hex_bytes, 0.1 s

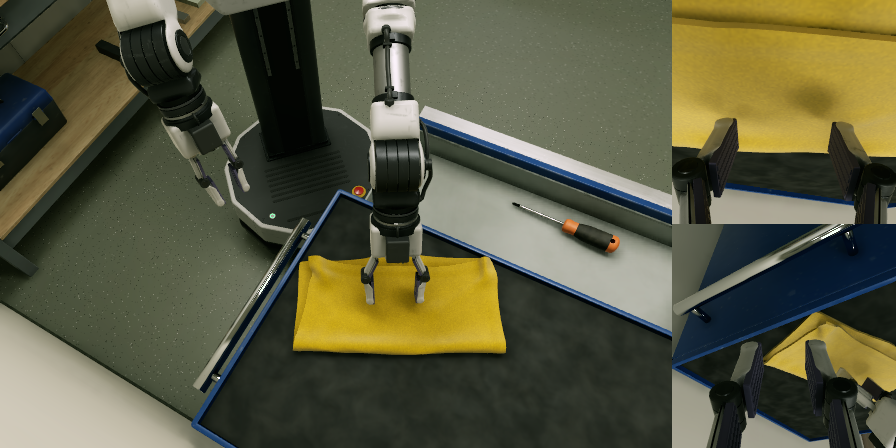R -195 647 422, 22 93 -31, 82 0 57, 30. L 51 764 293, 0 87 -50, 100 0 1, 62. Camera 1766, -5 88 48, 100 5 0

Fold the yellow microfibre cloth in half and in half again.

800800800800800800B1380880180C800800800597
